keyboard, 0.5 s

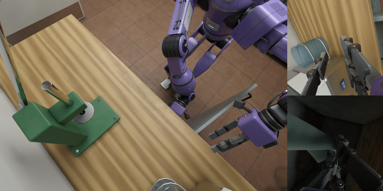R 171 853 126, -60 23 -77, -14 -97 -18, 0. L 302 525 20, -47 81 -35, 66 58 48, 36. Camera 1605, 6 93 36, 100 -7 0

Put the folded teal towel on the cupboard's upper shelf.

R> a55 r18 s38 k6 e4 j4
